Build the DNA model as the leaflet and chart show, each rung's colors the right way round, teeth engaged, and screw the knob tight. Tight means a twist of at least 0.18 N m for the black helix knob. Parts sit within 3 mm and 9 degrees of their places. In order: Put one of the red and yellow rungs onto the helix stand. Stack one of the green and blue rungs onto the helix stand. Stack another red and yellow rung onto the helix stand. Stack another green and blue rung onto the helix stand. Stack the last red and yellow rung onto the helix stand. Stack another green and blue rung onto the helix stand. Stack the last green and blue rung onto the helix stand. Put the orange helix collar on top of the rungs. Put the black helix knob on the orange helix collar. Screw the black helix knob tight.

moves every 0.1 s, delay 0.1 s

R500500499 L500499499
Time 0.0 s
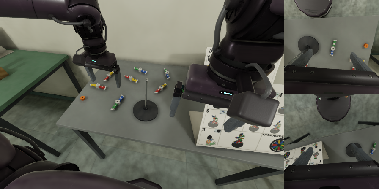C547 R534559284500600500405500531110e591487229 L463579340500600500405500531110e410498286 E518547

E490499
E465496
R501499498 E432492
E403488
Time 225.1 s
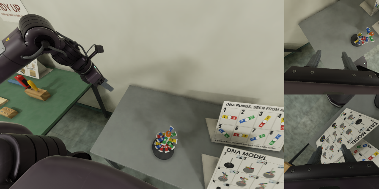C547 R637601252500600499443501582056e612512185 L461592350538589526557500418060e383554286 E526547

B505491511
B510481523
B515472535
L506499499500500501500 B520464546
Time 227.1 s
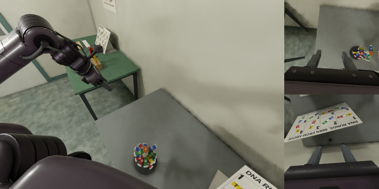C547 R636601252500600499443501582056e611512184 L460592349537589526557500418060e381554285 E526547

hold
hold
hold
hold
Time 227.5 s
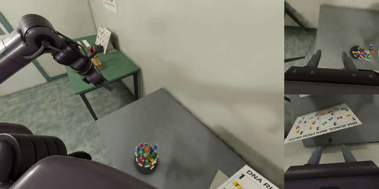C547 R637601253500600499443501582056e613512185 L461592350538589526557500418060e383553286 E526547

hold
hold
hold
E496501
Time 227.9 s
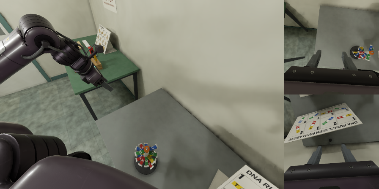C547 R637601252500600499443501582056e612512185 L461592350537589526557500418060e383554286 E526547

E479503
E450507
E416512
E386516
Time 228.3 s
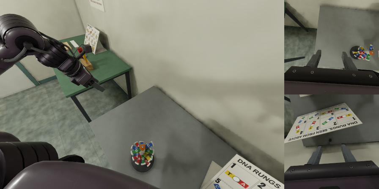C548 R633601269500600499433501575056e617512199 L446592344534589530567500425060e377553271 E519548

E366519
E357520
E360519
E377517
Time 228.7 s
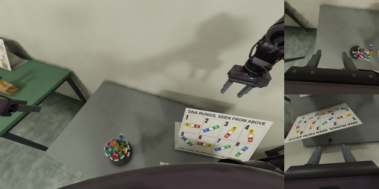C553 R591599336501600500404501526056e615510268 L393590297512589544596500474060e374552198 E486553

E404513
E440509
hold
hold
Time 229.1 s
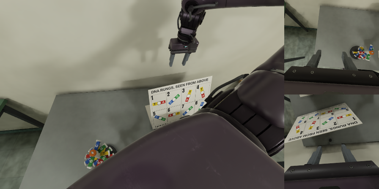C556 R543598363501600500401501487056e592509310 L375589251494589545599500513060e396550152 E463556

hold
hold
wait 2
R503502502504499501500
R504504505508498501500
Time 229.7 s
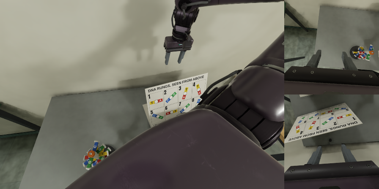C556 R539598364501600500401501484056e590509312 L375589248493589545599500515060e398550150 E462556

R506507508511498502500
R508510511515497503500
R508512513517497503500
R508514515517498503500
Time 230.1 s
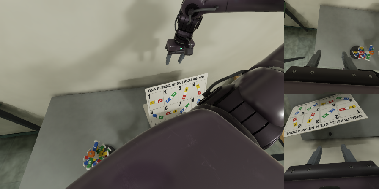C556 R542601368497599516402500481056e597513308 L375589248493589545599500515060e398550150 E462556

R508518517515498503500
R507521519514498503500
R505523519510499502500
R504525518
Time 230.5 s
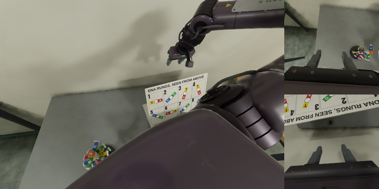C556 R544609376492592538402501478056e601516304 L375589248493589545599500515060e398550150 E462556

R502526518498502499500
R500525517493505498500
R499524514490506498500
R499524512489506499500
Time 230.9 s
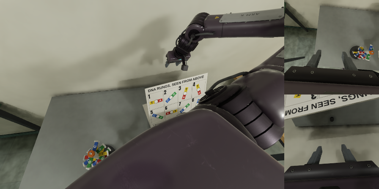C556 R545620385494593537402501481056e600527313 L375589248493589545599500515060e398550150 E462556

R501524509490507499500
R502524504490507499500e485579515
R500524501490506499500e479555515
R496521501491504499500e478526516
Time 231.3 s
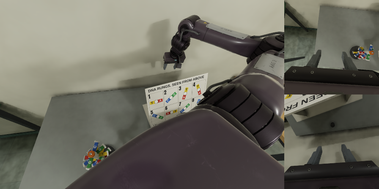C556 R545632389498598522400500491056e597557321 L375589248493589545599500516060e398550150 E462556

R495517502493504499500e481510515
R497513501495504499500e485504512
R499509499496503499500e489503508
R500504499e494501504
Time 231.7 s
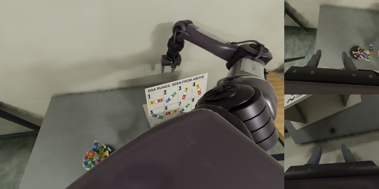C556 R543640390500599510400501497056e589563327 L375589248493589545599500516060e398550150 E462556

hold
hold
hold
hold
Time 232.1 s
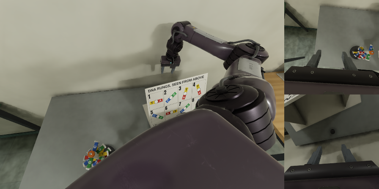C556 R543641390501600508400501498056e588563328 L375589248493589545599500515060e398550150 E462556

Re499496502
Re500491502
Re500489502
hold
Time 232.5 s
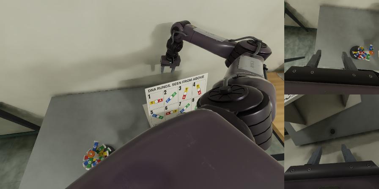C556 R543641390501600509400501498056e588561328 L375589248493589545599500516060e398550150 E462556

Re499492502
hold
Re499491502
hold
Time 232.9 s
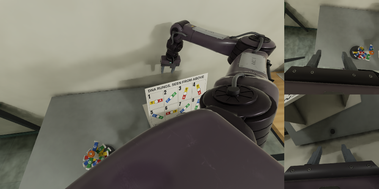C556 R543641390501600509400501498056e588557329 L375589248493589545599500516060e398550150 E462556

Re498491503
hold
Re498492501
hold
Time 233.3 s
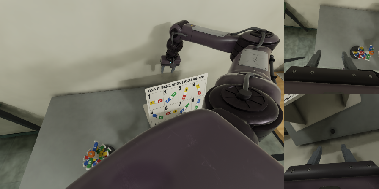C556 R543641390501600508400501498056e588554329 L375589248493589545599500515060e398550150 E462556

Re498491502
Re498491502
Re498491502
Re498491502
Re498491502
Re498491502
Re498491502
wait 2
R500503500499502500500
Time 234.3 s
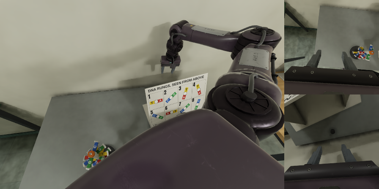C556 R543641390501600509400501498056e588552329 L375589248493589545599500516060e398550150 E462556

R499508501499503500500
R498514502498505500500
R497518503497506501500
R497520503498506501500
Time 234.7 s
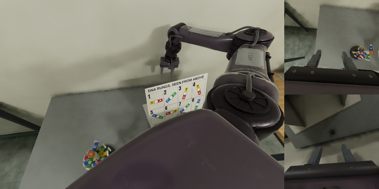C556 R542646391501600506400501504056e585554331 L375589248493589545599500516060e398550150 E462556

R499520502499505500500
R500520501499504500500
R501520500499503500500
R501520499499502500500
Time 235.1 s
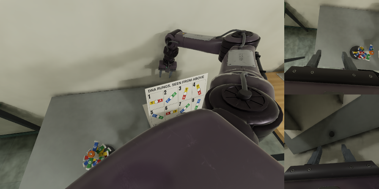C556 R542655392501600503401501511056e581557334 L375589248493589545599500516060e398550150 E462556

R501520499500502500500
R500520499500502500500
R500520499
R499520499500501501500
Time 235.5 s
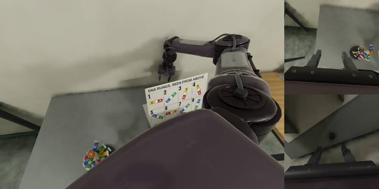C556 R542665392501600502401501514056e577561335 L375589248493589545599500516060e398550150 E462556

R500520499
R501520499500500500500
R501520500
R501520499500500500500
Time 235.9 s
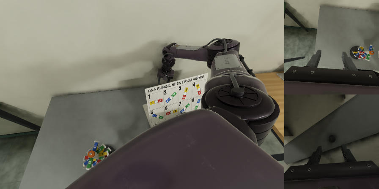C556 R542674392501600501401501515056e573565336 L375589248493589545599500515060e398550150 E462556

R501519499
R501517499500500500500
R500514498e488506503
R500510499
